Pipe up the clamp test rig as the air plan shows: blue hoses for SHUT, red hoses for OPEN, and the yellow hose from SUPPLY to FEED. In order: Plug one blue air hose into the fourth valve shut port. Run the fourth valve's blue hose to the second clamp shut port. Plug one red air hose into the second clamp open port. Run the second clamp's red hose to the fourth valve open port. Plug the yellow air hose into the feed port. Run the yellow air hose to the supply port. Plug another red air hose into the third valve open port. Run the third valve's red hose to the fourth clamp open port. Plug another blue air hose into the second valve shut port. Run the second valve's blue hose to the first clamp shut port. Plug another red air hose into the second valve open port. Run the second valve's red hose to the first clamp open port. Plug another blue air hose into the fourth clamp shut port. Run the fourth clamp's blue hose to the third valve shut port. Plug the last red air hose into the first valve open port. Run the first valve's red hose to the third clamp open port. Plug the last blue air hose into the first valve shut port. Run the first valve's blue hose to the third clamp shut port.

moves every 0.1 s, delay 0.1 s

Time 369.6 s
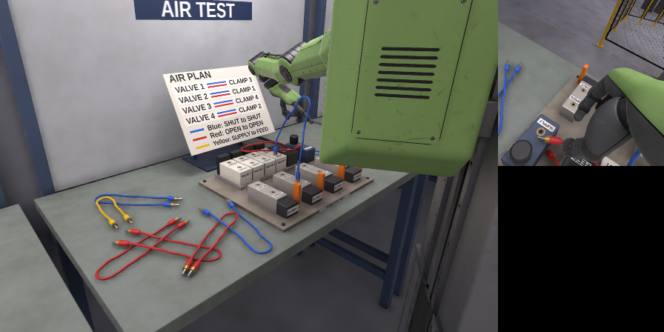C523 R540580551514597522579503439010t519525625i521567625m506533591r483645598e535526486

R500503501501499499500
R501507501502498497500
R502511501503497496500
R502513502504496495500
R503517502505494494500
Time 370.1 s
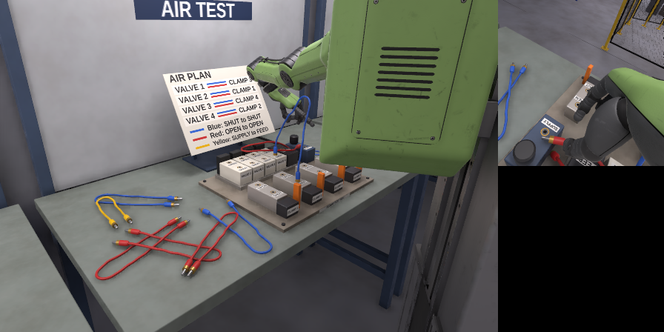C523 R541584552517595526582501442010t519525625i521567625m506533591r483645598e535529486

R503521501505493493500
R504522500505493493500
R504521499505494494500
R504519498504494495500
R504516498503495496500
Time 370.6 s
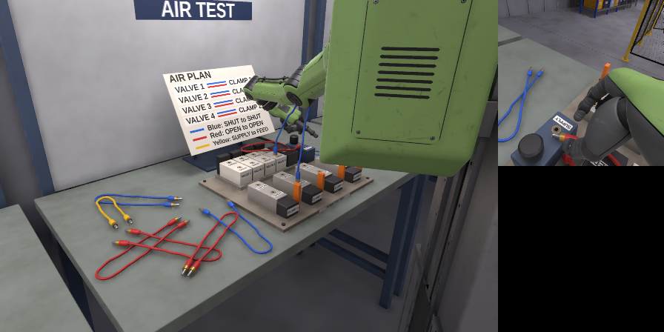C523 R543595552525590537588496452010t519525625i521567625m506533591r483645598e539540482

R504513497502496497500
R503511497502496497500
R502509498502497498500
R502508498501497498500
R501505498
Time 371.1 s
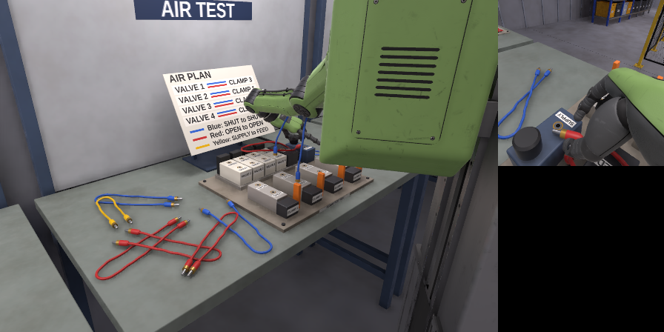C523 R545601552527587542591492459010t519525625i521567625m506533591r483645598e543547479

hold
hold
R501502501501501500500
R503505501502501501500
R503508501
R503509501
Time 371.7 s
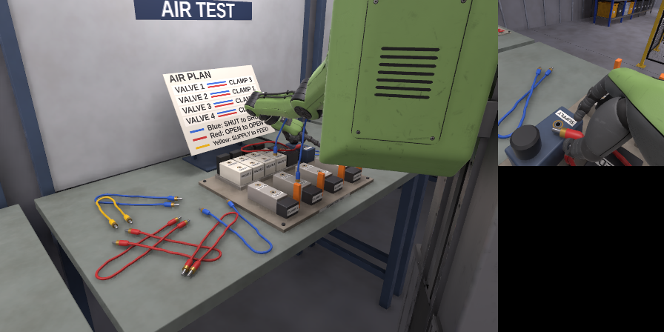C523 R546603552527586544591493459010t519526625i521567625m506533591r483645598e543548479

R503509501500499501500
R502508501
R501506500500499501500
R500504499
R500502499
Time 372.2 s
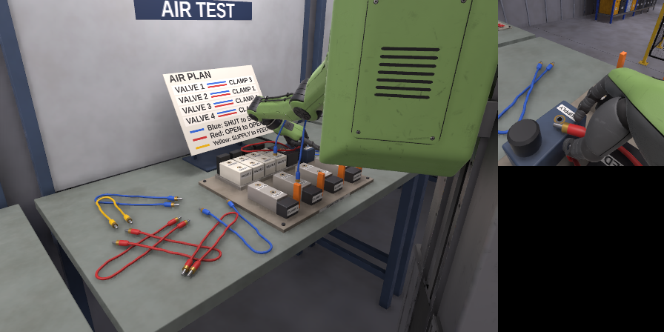C523 R547607552525586544591494460010t519526625i521567625m506533591r483645598e542548478

R500501500
hold
hold
Rt501500500i500495500
Rt501510500i501492500
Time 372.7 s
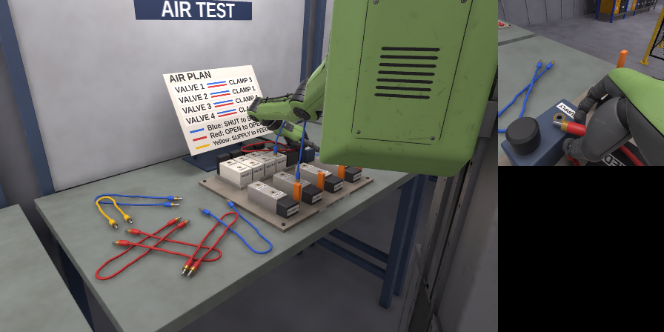C523 R547608552525586544591494460010t519526625i521567625m506533591r483645598e542549478

hold
Ri501492500
Ri500494500
Rt499505499i498492499
Rt499510497i497490497
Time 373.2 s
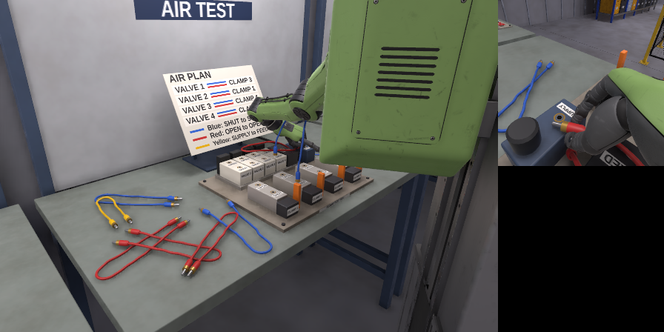C523 R547608552525586544591494460000t520533625i522559626m506533591r483645598e542548478

Rt499514496i497488496
Rt500517494i498490496
Rt502518494i500492497
Rt503519493i502494497
Rt504519493
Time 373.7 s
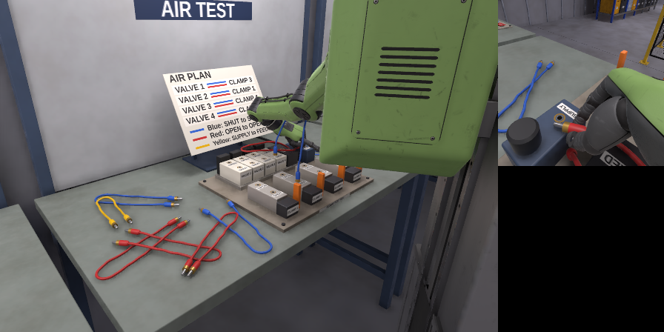C523 R547608552525586544592494460000t519535624i519559626m506533591r483645598e542548478

hold
hold
hold
hold
hold
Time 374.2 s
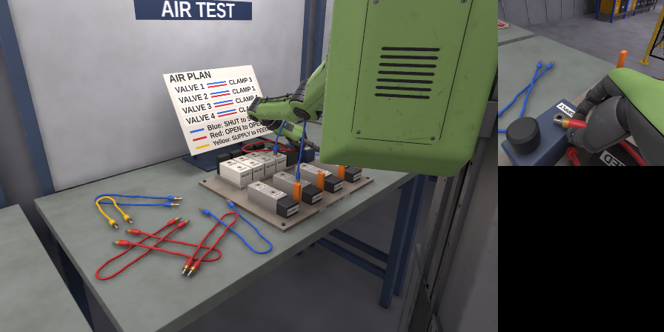C523 R547608552525586544591494460000t521540623i522564627m506533591r483645598e542549478

hold
hold
hold
hold
hold
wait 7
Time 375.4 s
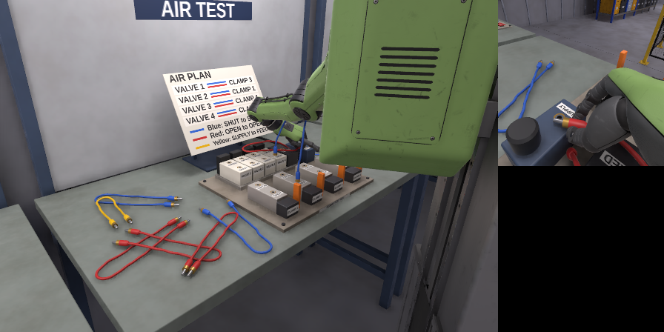C523 R547608552525586544591494460000t522541623i522564627m506533591r483645598e542549478

R500498500
R500495500
R500492501501501499500
R499490500
R498489500501501499500
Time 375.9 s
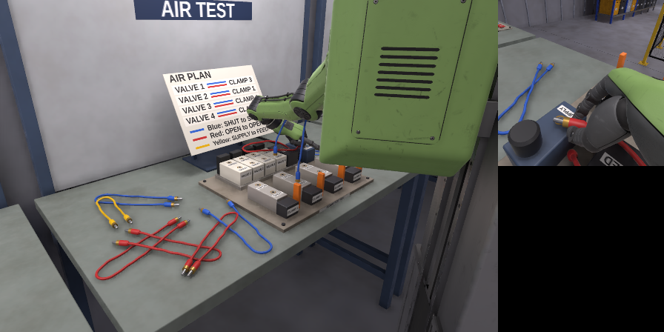C523 R547606552526586544591494459000t522541623i522564627m506533591r483645598e543548478

R498490500
R499492501
R499493501
R499494500501500500500
R499496499
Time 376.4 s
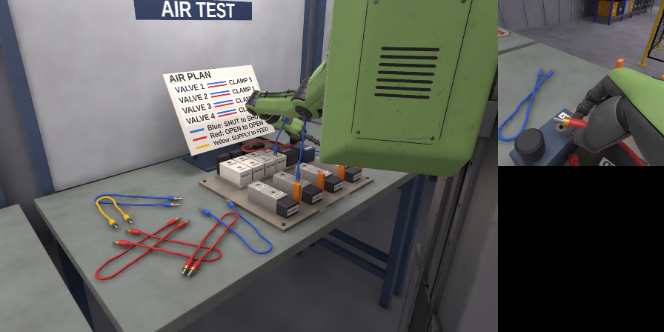C523 R546601553527585545591493458000t522541623i522564627m506533591r483645598e544547479

hold
R500499500500500500500
hold
hold
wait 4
Rt498492503i499489497r501494507
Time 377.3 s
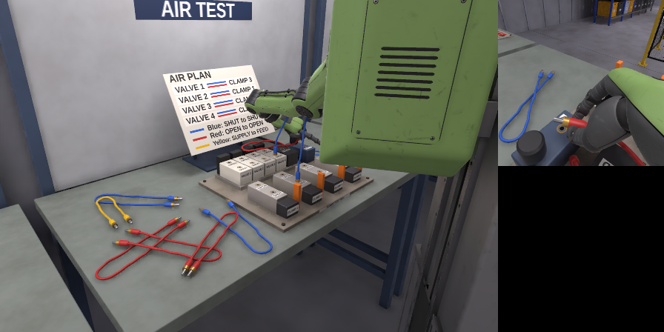C523 R546600553527585545591493458000t522541623i522564627m506533591r483645598e544547479

Rt496489503i499490498r502487512
Rt496489502i499491498r503487512
Rr502486511
Rt500504498i500497499r500485510
Rt502511496r496484509
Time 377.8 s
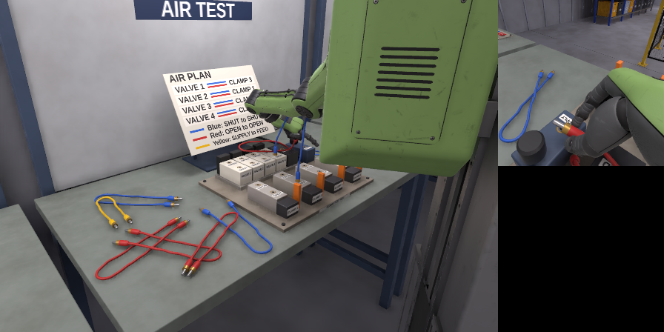C523 R546600553527585545591493458001t518528626i521556625m506533591r485628613e544547479

Rt504516495r495483508
Rt505522493i500497499r497483506
Rt504525491r500483505
Rt502521492i499491497r502483504
Rt501515494i499487496r502483503
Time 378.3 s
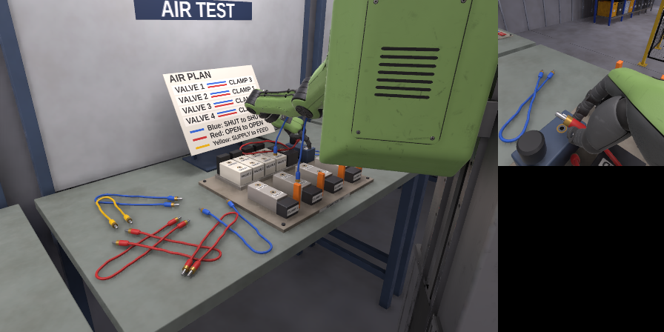C523 R546600553527585545591493458000t521542622i522565627m506533591r481601624e544547479

Rt501511495i499485496r502483501
Rt501511496i499486497r504503498
Ri499487497r504496499
Rt500511496i499488497r502483498
Rr499483499
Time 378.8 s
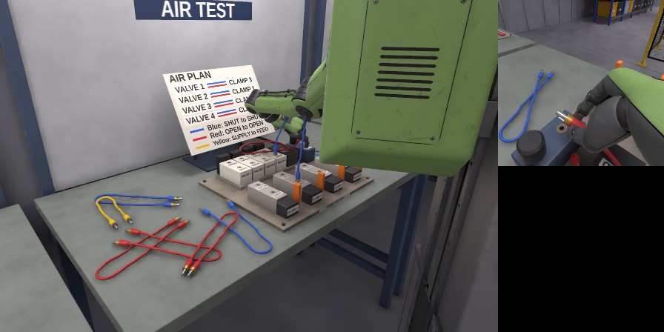C523 R546600553527585545591493458000t521542623i521566628m506533591r486587625e544547479

Rr500483498
Rt500510496r501484496
Ri499489498r502484495
Ri500489498r502485494
Rr502486493
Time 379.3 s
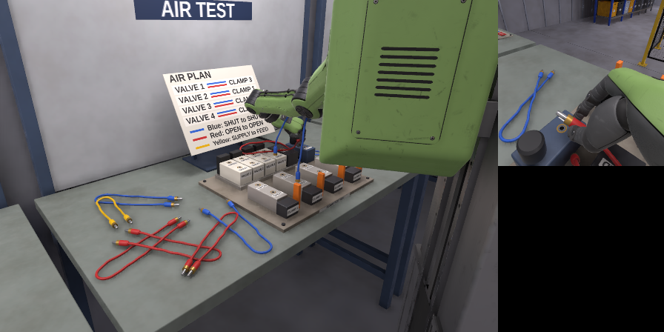C523 R546600553527585545591493458000t521542623i521566628m506533591r487557620e544547479

Rr502486492
hold
hold
hold
hold
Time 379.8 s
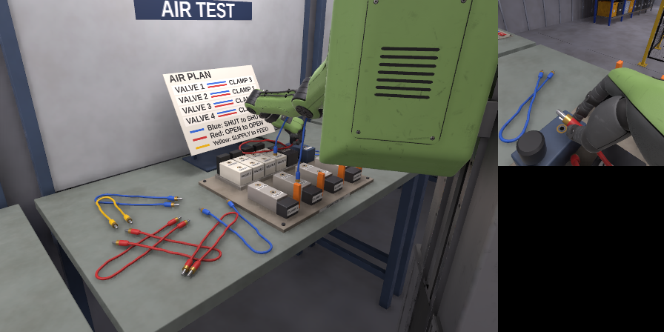C523 R546600553527585545591493458000t523542622i522564628m506533591r489546614e544547479

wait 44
Rt501510496r499507505
Ri499491498r500514506
Rt501509496i499492498r500514506
Rr501514505
Rt502508497r500514503
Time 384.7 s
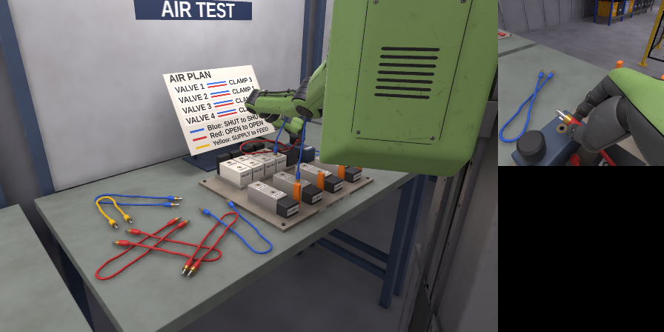C523 R546600553527585545591493458000t523543622i521565628m506533591r488557620e544547479

Rt502507497r500513502
Rt502506498i500492499r499512501
Rt501506498r499512500
Rt500506498r499512499
hold
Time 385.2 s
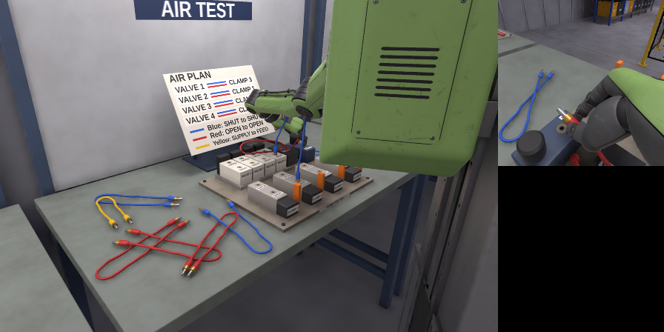C523 R546600553527585545591493458000t524544622i522566629m506533591r488577623e544547479

hold
hold
hold
hold
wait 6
R502502499502501500500
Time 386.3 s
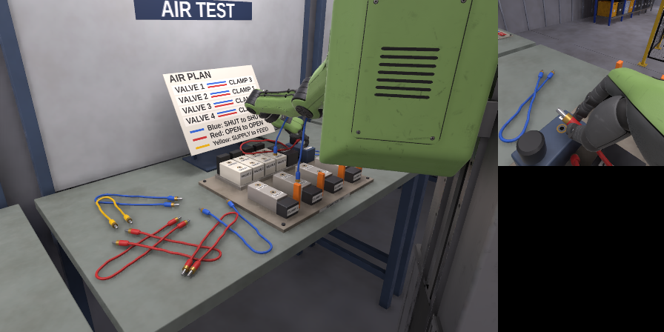C523 R546600553527585545591493458000t524544622i522565629m506533591r487585622e544547479

R504504499504502499500
R504507499505502500500
R503508500506502500500
R503509500504501501500
R502510501501499501500
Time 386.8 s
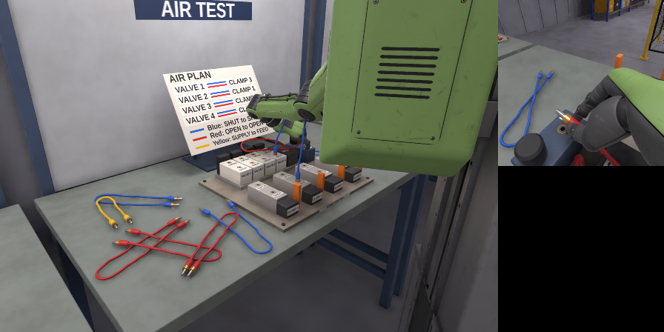C523 R548603553529581551589496455000t524544622i522565629m506533591r487586622e545549478

R502509501
R503507500
R504505499499500500500
R503504499r500506499
R501503500t499505498
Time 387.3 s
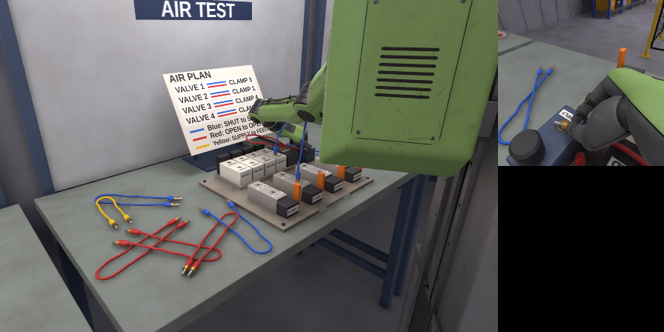C523 R549607553528581551590497456000t525545622i522563628m506533591r487586622e545550478

Rt498505498
hold
Rt497505498
hold
hold
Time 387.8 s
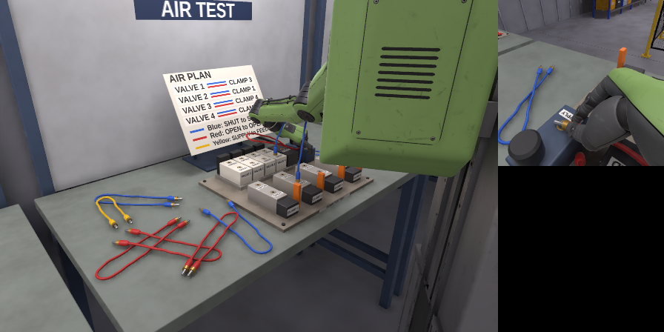C523 R549607553528581551590497456000t524545622i522563628m506533591r487591621e545550478

Rt497489503i499508500
Rt497477503i498508500
Rt497476503i497508500
Rt497477500i499508499
Rt500496500i501508499
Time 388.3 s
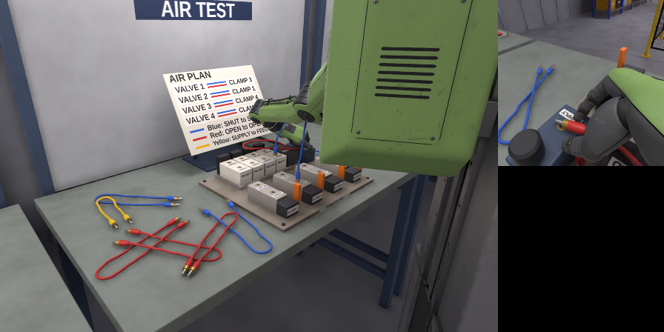C523 R549608553528581551590497456013t521524625i520569628m506533591r487591621e545550478

Rt501504500i503507499
Rt501509500i504504499
R500500500i501495498
Rt499505500i499491498
Ri498491499
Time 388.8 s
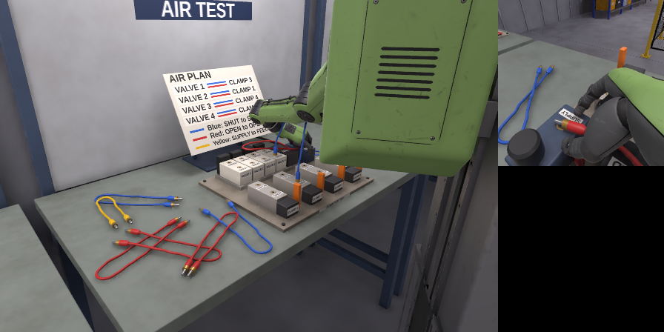C523 R549608553528582551590497456013t522526624i523573626m506533591r487591621e545550478

hold
Rt499502500
Rt499501500
hold
hold
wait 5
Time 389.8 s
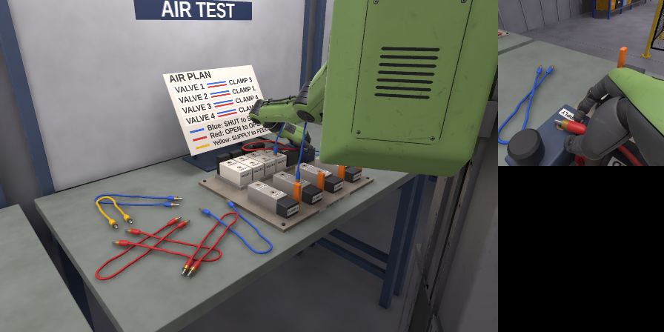C523 R549608553528582551590497456006t520529625i521566625m506533591r487591621e545550478

hold
R501500501
R503500502
hold
Rt501501500
hold
Rt502502500
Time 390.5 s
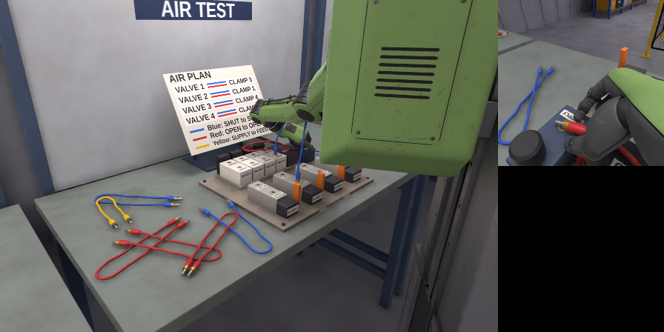C523 R550608553527582551590497456006t519529625i521566625m506533591r487591621e545550478

Rt503503500
R501501500
Rt504503500
hold
Ri500494500
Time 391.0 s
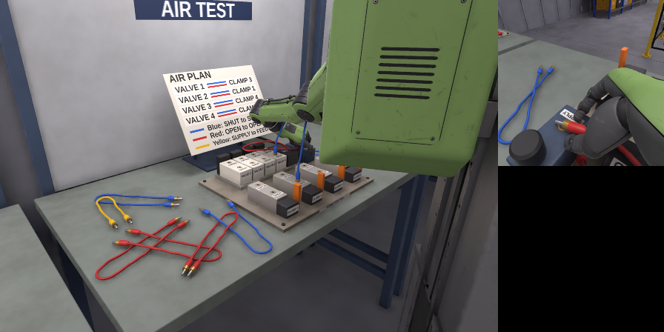C523 R549608553527582551590497456005t520530625i521566625m506533591r487591621e545550478

Rt504508499i500492500
Rt502513499i500492500
Rt500517497i500494500
Rt496516496i500493499
Rt492514495i500492499
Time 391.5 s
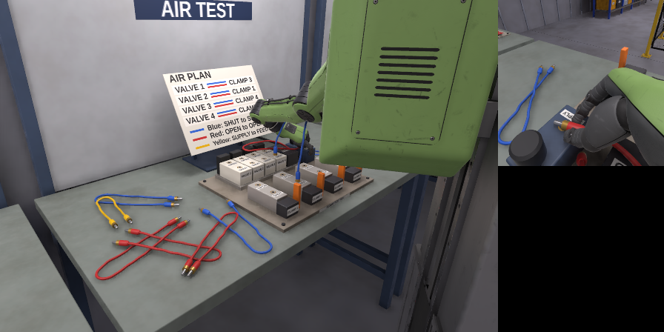C523 R550608554527582551590497456000t523537625i521562627m506533591r487591621e545550478

Rt490510495i499490498
Rt491506496
Rt494501496
Rt496498497
hold
